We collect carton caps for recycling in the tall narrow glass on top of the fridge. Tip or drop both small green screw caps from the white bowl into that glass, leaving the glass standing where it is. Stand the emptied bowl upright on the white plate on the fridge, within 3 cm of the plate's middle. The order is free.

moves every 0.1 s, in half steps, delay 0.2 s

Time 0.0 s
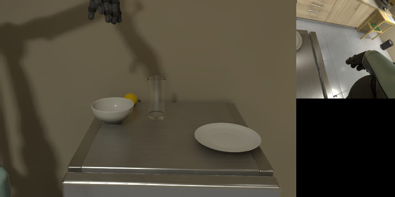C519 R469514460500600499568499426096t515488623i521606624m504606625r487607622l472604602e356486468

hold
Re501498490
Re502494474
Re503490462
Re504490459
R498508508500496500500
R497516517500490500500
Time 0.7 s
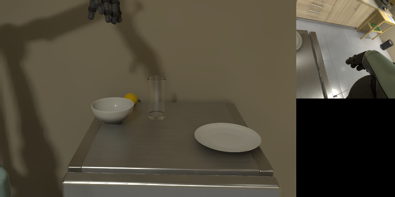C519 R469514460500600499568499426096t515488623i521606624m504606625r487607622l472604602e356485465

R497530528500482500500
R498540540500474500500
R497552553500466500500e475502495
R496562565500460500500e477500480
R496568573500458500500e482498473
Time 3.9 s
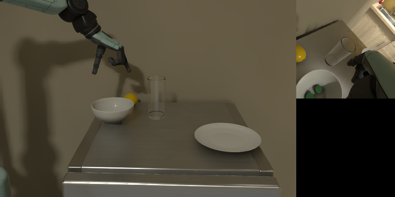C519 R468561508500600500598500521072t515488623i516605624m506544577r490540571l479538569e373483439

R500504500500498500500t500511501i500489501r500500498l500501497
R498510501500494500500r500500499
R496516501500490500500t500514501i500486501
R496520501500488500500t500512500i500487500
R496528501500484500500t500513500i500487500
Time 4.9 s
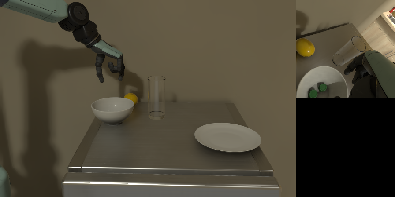C519 R466569508501600500593499537029t515516625i515578625m506543575r490540566l478539560e375483437

R493550507500472500500t500503499i500496499m500500499r500500499e553514464
R493550504500472500500t501513498i501487498m500500497r500500498l501500498e555516463
R493548504500474500500t500504500i500496500m500500499r500500499l501500500e554518466
R494548502500474500500t499497501i499504501m500500501r500500501
R495548503502474499500t499494501l500500501
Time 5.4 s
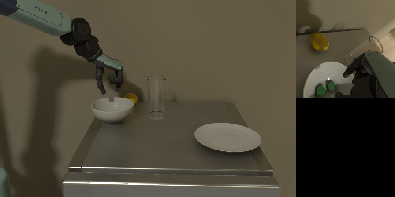C519 R465580510501600500584500554015t516525623i516567624m506543573r490540565l479539559e384485430

R495548503500474500500
R493546504500474500500i500501500
R493540504500478500500t500499500
R494532502500482500500
R496526501500486500500
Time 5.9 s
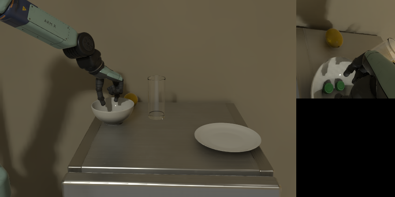C519 R464590510501600500572500569023t515520624i515574625m506543574r490540566l479539560e396489424

R498518501500490500500
R498510501
hold
hold
hold
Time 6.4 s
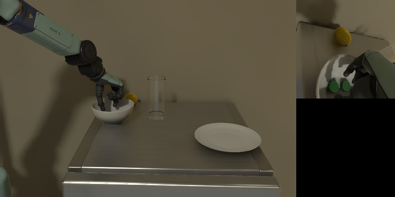C519 R463594511501600500566500575024t515520624i515574625m506543574r490540566l479539560e402492421

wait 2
R500502500
R501506502
R502510503
R502512503
R502512503
R501512504
R501514504
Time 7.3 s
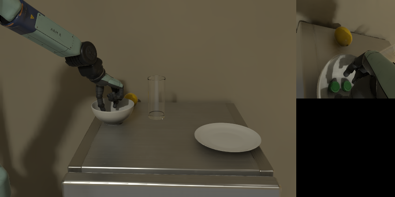C519 R463595511501600500566500575024t515520624i515574625m506543574r490540566l479539560e402492422

R499514503
R498514501
R498514501
R500514500
R501516502
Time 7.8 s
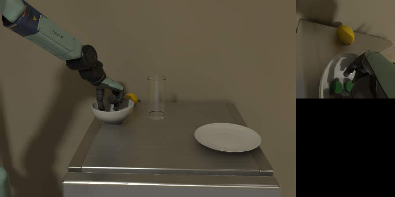C519 R463598512501600500566500575024t515520624i515574625m506543574r490540566l479539560e404492424

R500516500
R500516500
R499514498
R499512498
R499510498
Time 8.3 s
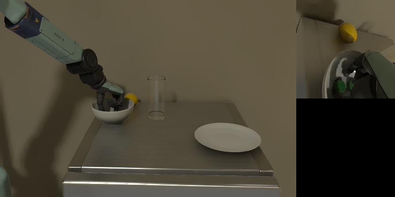C519 R463602512501600500566500575024t515520624i515574625m506543574r490540566l479539560e405493426

R500498500
Rt501499500i500502500
hold
hold
hold
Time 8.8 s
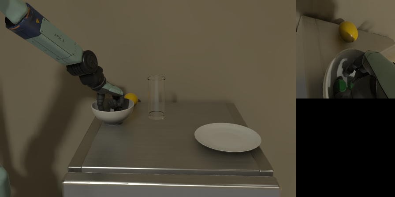C519 R463602512501600500566499575023t515520624i515573625m506543574r490540566l479539560e405493427

hold
Rt500505500i500496500
R497500499t501517497i502484497m500500498r500501498l500500498
Rt502529492i503473492m500500497r500500497l501500497
R496502498t500497501i499503501m500500501r500500501l501500500
R500500500t499489502i498511502m500500502r500500502l500500502
R499500498t499484503i498515503l500500502
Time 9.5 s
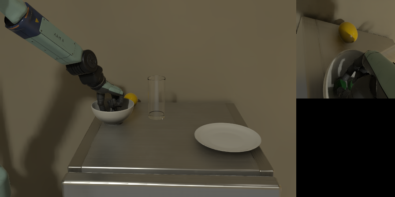C519 R463602512501600500566499575002t516534622i516560623m506543572r490540564l479539558e405492427

Rt499485502
Ri500501500
Rt500496500i500497500
Rt501498500
Rt501499500i500498500
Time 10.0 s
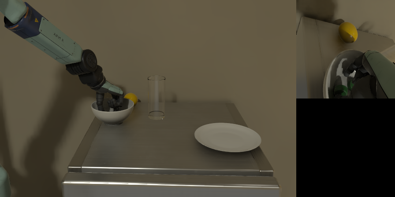C519 R463602512501600500566500575025t514519625i515574626m507543574r490540566l479539560e404492426

R500502500t501500500
R498500497t501505500i501493500
R498500494t500506500i500494500
R496500491t500506500
R497500492t500505500
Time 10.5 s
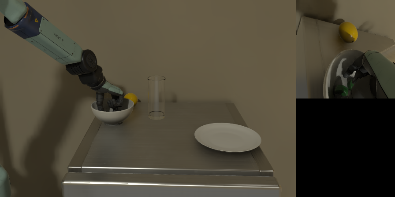C519 R463602511501600500566500575022t515520625i515570626m507543574r490540566l479539560e404492426

R496500491t500503499i500497499
R497498492t501509498i502491498m500500498r500500498l500500498
R497500492t500502500i500499500m500501500r500500499l501500500
R499500496i500503501l500500501
Ri499505501m500500501r500500501l500500501
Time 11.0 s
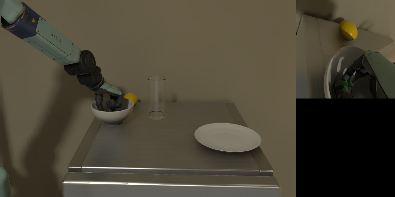C519 R462602509501600500566499575007t515530624i516561624m507543573r490540565l479539559e403492425

hold
hold
hold
R499500498t500506500i500495500
R498498497
